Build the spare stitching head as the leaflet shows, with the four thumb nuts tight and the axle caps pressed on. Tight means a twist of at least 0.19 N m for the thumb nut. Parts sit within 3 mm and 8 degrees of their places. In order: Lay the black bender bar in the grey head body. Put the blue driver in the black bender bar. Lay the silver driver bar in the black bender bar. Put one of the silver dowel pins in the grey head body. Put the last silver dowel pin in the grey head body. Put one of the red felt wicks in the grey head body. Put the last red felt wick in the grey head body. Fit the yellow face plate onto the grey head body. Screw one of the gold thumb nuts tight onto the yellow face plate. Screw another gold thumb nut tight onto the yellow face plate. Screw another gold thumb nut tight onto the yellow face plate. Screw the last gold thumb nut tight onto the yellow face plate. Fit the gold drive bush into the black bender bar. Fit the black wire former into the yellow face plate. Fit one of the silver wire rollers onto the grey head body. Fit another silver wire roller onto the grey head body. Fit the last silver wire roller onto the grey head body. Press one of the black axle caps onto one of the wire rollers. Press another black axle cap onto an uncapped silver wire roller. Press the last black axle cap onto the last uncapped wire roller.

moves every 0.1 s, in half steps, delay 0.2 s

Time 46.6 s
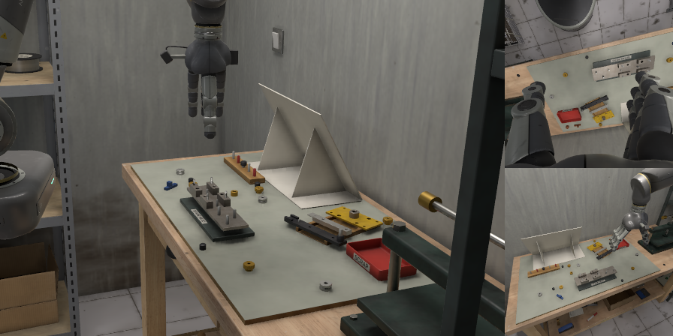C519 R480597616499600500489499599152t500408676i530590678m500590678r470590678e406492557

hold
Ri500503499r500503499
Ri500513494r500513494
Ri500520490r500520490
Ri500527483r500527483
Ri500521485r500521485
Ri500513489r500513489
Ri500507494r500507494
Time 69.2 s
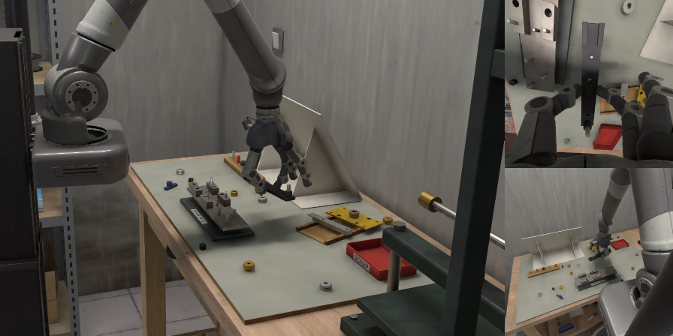C519 R514647648505600504585493552021t500477675i530595676m500522677r470595676e450500632

R442496528500508500500
R442496528499508502500
R442496531500508503500
R442496531502508501500
R442496531500506500500
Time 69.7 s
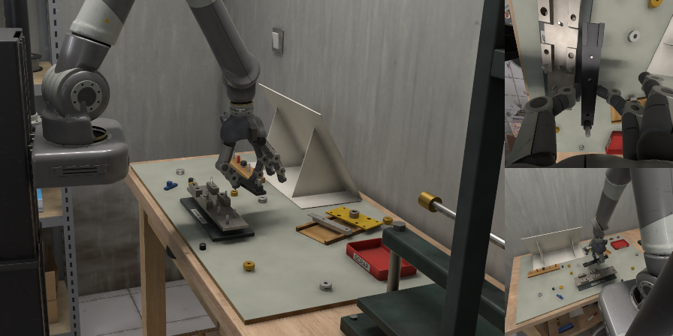C519 R498647656505600504589494546021t500477675i530595676m500522677r470595676e441496635

R442498531500506500500
R444504530500508500500
R449512526500508500500
R466524517
R484534508
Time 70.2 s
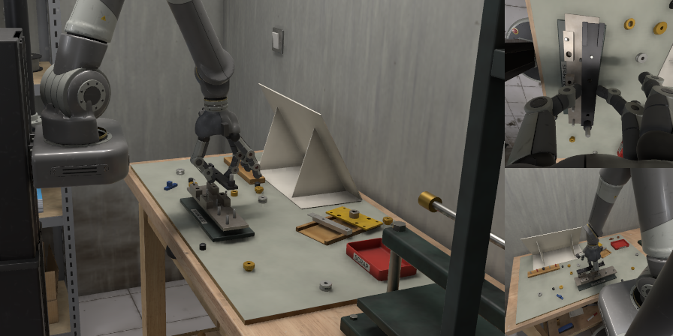C519 R482647664506600503592493539021t500477675i530595676m500521677r470595676e433495639

R496530502
R500516500502500501500
R498504499
hold
hold
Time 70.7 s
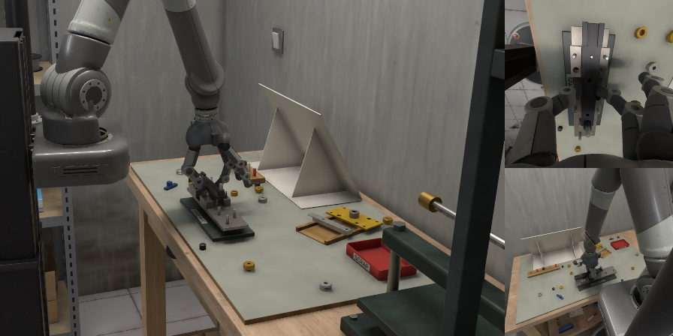C519 R478655666505600503592494538021t500477675i530595676m500521677r470595676e437498643

hold
R500500500
R500502500500502500500
R500502500
R500504500
R500504500
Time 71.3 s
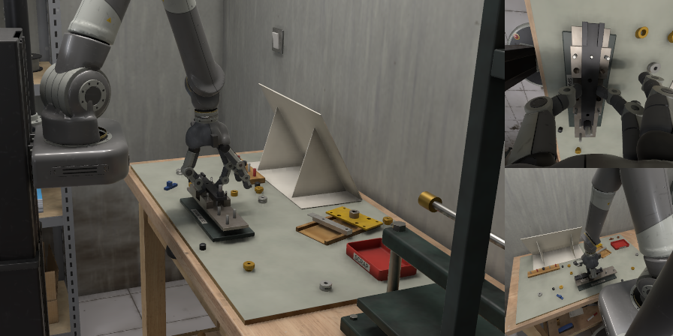C519 R478655666505600504593494537021t500477675i530595676m500521677r470595676e438498643

R500504500
R500504500
R498504499
R498504499
R500498500
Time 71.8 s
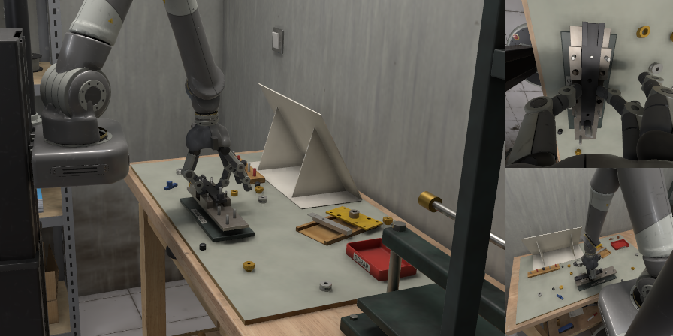C519 R478657666505600503593494537021t500477675i530595676m500521677r470595676e439499644

R500496500
hold
hold
hold
hold
hold
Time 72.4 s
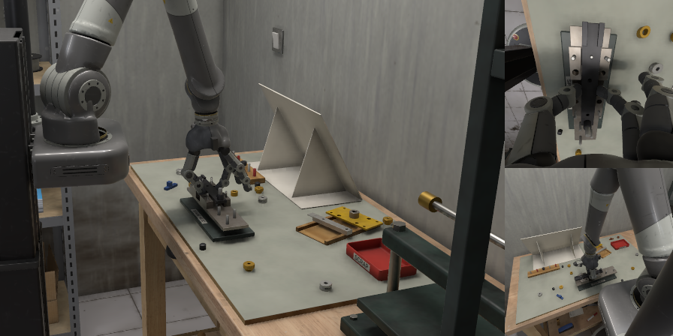C519 R478657666505600504593494537021t500477675i530595676m500521677r470595676e439499644

R498498499
R498500499
hold
R500500500
R500502500
hold
R501500498
R501502498
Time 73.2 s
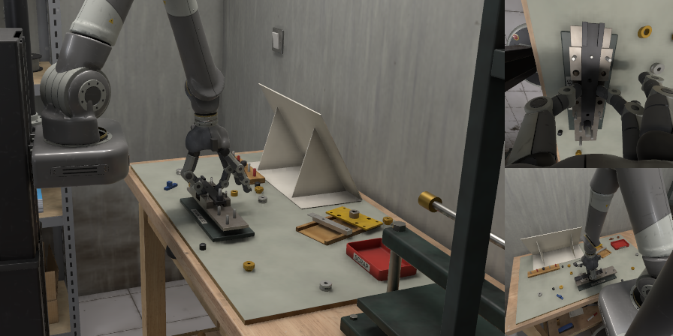C519 R478658666505600504593494537021t500477675i530595676m500521677r470595676e440499645

R500502500
hold
R498500499
R498502499
R498502499
